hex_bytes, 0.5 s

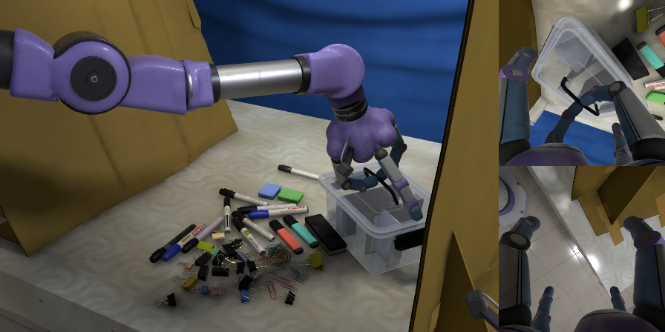R 306 565 376, 8 95 31, 98 -2 -20, 195, tips 0 -110 179, 109 0 179, 0 109 179, -109 0 179. L 250 557 908, 40 90 16, -84 43 -35, 0, tips 0 10 161, 116 0 177, 0 -10 162, -116 0 176. Camera 708, 0 50 87, 100 0 0

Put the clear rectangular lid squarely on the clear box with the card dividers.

80080080080080080000080080080080080080080080080080080080077B7DD7FF85D92DA73FFF8007F37F380080080080080D7F3800800800
